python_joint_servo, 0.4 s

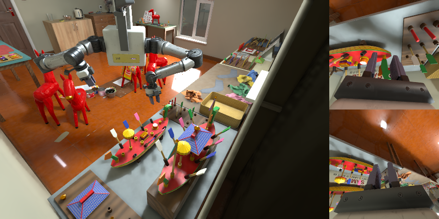R joints 79 42 -65 108 -79 100 150, 474 -158 1080, -13 24 -96, -99 -14 10, 20. L joints 93 49 -112 127 65 -81 110, 436 225 916, 21 16 -96, -46 88 5, 34. Torso joints 322. Base. Camera 1337 208 1552, -78 8 -62, 6 100 4
right.servo_j([1.385, 0.731, -1.131, 1.893, -1.380, 1.739, 2.626])
right.gripper.move(0.020)
left.servo_j([1.617, 0.847, -1.948, 2.208, 1.141, -1.408, 1.915])
left.gripper.move(0.034)
torso.move(0.322)
base.move(0.000, 0.000, 0.000)

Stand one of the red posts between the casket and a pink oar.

right.servo_j([1.385, 0.731, -1.131, 1.894, -1.379, 1.740, 2.626])
left.servo_j([1.592, 1.170, -2.019, 2.350, 1.125, -1.299, 1.553])
